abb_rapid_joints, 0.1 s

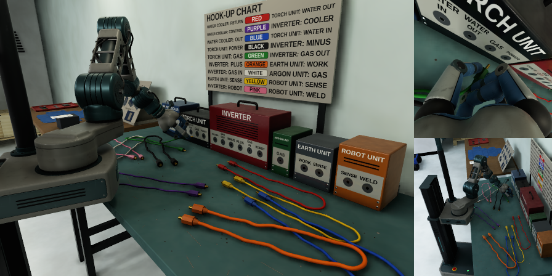R joints -52 -14 37 126 40 -3 152, 509 382 58, 70 -1 -72, -1 -100 0, 11, tips 0 -14 158, -16 0 122, 0 16 157, 23 0 94. Torso joints 594. Base. Camera 138 -742 391, 37 88 -28, 92 -39 -2
MoveAbsJ [-52.2,-13.7,37.0,126.3,39.8,-3.3,151.7], vmax, fine, tool0;
g_MoveTo 11.2;
Set_thumb [0.0,-14.3,158.4];
Set_index [-16.1,0.0,122.1];
Set_middle [0.0,16.0,157.2];
Set_ring [22.8,0.0,94.3];
Set_torso [593.6];
Set_base [0.0,0.0,0.0];

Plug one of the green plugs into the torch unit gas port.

MoveAbsJ [-46.8,-16.2,31.4,132.3,33.1,-10.0,141.3], vmax, fine, tool0;
g_MoveTo 0.0;
Set_thumb [0.0,-3.6,153.0];
Set_index [-22.2,0.0,111.9];
Set_middle [0.0,1.6,149.9];
Set_ring [23.4,0.0,98.3];
